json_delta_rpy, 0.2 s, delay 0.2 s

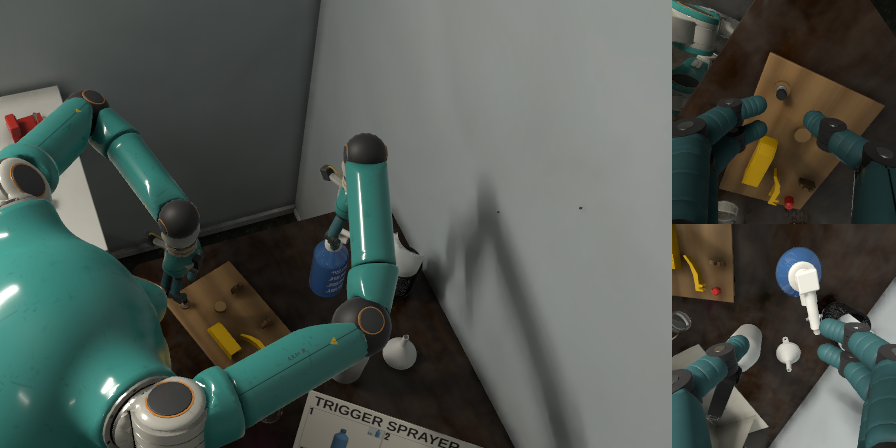R 566 -36 958, 0 0 -100, 98 20 0, 57, tips 0 -38 145, 12 37 147, -12 36 146. L 304 133 775, 1 0 -100, 92 39 1, 30, tips 0 25 145, 12 -22 146, -12 -22 146. Base. Camera -138 -643 2300, 42 39 -82, 78 -62 11

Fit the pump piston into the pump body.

{"left": {"position": {"x": 0.0, "y": 0.6, "z": -4.4}, "grip": 0.24, "thumb": {"thumb_x": 0.0, "thumb_y": -1.0, "thumb_z": 0.1}}}
